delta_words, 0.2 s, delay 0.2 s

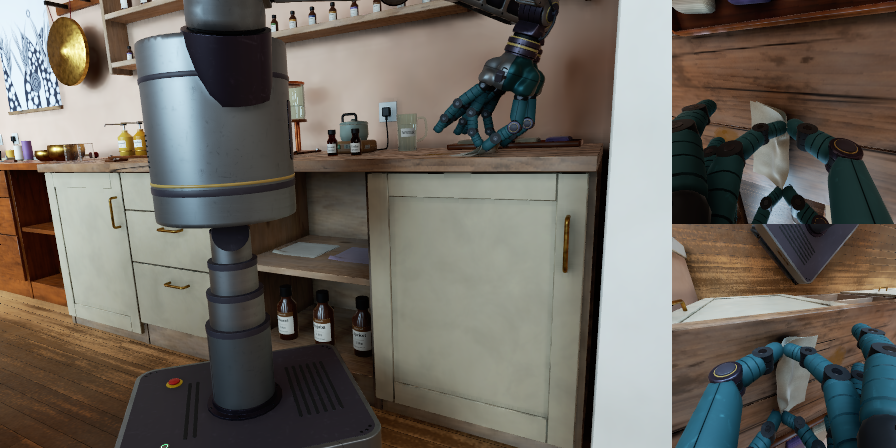R 417 47 1335, -32 92 22, -79 -38 48, 0, tips 0 -15 233, 37 124 232, 0 11 234, -37 139 227. L 516 48 1494, -25 96 15, 82 29 -50, 0, tips 0 18 231, 37 -124 232, 0 -7 229, -37 -124 232. Camera 992, -1 20 98, 100 5 0

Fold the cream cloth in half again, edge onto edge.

R right 0 open 1t500531484i500500500m500457475r500504498 L left 2 up 1 away 1 tipaway 0t500475487i500500500m500529484r500500501
